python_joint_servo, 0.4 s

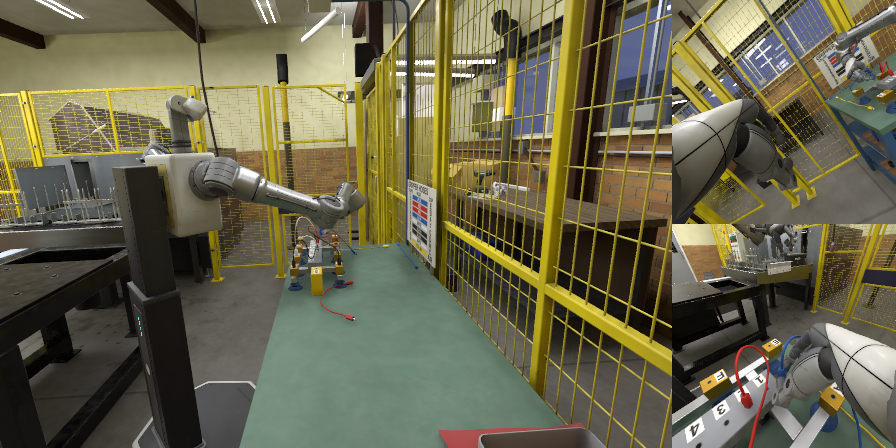R joints 57 31 -41 70 107 -89 -27, 619 -72 969, -58 11 -81, 16 99 1, 2, tips 17 37 122, 19 62 124, 7 49 67, -11 47 60. L joints 41 105 -73 104 21 29 62, 579 474 1112, 37 -31 -88, -67 56 -48, 13, tips 16 -30 122, 18 -71 123, 7 -47 81, -11 -44 72. Torso joints 792. Base. Camera -383 -1302 1369, 65 73 -22, 74 -67 -4
right.servo_j([1.003, 0.534, -0.724, 1.225, 1.876, -1.549, -0.467])
right.gripper.move(0.002)
right.move_thumb(0.017, 0.037, 0.122)
right.move_index(0.019, 0.062, 0.124)
right.move_middle(0.007, 0.049, 0.067)
right.move_ring(-0.011, 0.047, 0.060)
left.servo_j([0.717, 1.829, -1.269, 1.817, 0.364, 0.507, 1.088])
left.gripper.move(0.013)
left.move_thumb(0.016, -0.030, 0.122)
left.move_index(0.018, -0.071, 0.123)
left.move_middle(0.007, -0.047, 0.081)
left.move_ring(-0.011, -0.044, 0.072)
torso.move(0.792)
base.move(0.000, 0.000, 0.000)

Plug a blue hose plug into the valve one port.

right.servo_j([1.017, 0.515, -0.726, 1.184, 1.881, -1.582, -0.518])
right.gripper.move(0.000)
right.move_thumb(0.018, 0.043, 0.120)
right.move_index(0.020, 0.055, 0.121)
left.servo_j([0.718, 1.828, -1.270, 1.815, 0.363, 0.508, 1.089])
left.gripper.move(0.012)
left.move_index(0.018, -0.071, 0.124)
left.move_ring(-0.011, -0.043, 0.071)
